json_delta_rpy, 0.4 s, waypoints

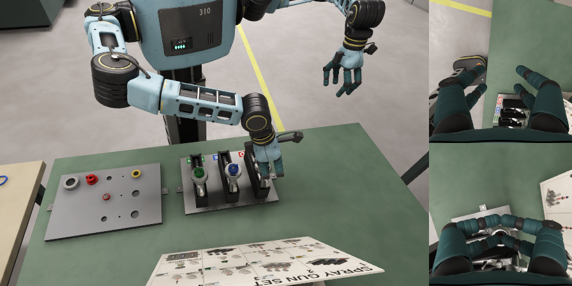R 530 82 132, 17 33 -93, 89 -46 0, 0, tips 19 -6 109, 19 7 108, -19 8 109, -19 -8 109. L 380 401 216, 9 -1 -100, 99 -9 9, 49, tips 19 33 131, 19 -33 131, -19 -33 131, -19 33 131. Base. Camera 830 -237 715, -59 26 -77, 40 92 1

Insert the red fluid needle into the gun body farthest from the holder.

{"right": {"position": {"x": 0.2, "y": 0.0, "z": 0.2}, "rotation": {"roll": 0.1, "pitch": 0.0, "yaw": 0.0}, "grip": 0.25, "thumb": {"thumb_x": 0.0, "thumb_y": -16.8, "thumb_z": 0.5}, "index": {"index_x": 0.0, "index_y": 15.6, "index_z": 0.6}, "middle": {"middle_x": 0.0, "middle_y": 15.3, "middle_z": 0.8}, "ring": {"ring_x": 0.0, "ring_y": -15.3, "ring_z": 0.8}}, "left": {"position": {"x": 0.2, "y": -0.1, "z": 0.0}, "thumb": {"thumb_x": 0.0, "thumb_y": 0.6, "thumb_z": 0.1}, "index": {"index_x": 0.0, "index_y": -1.0, "index_z": 0.1}, "middle": {"middle_x": 0.0, "middle_y": -0.8, "middle_z": 0.0}, "ring": {"ring_x": 0.0, "ring_y": 0.1, "ring_z": 0.0}}}
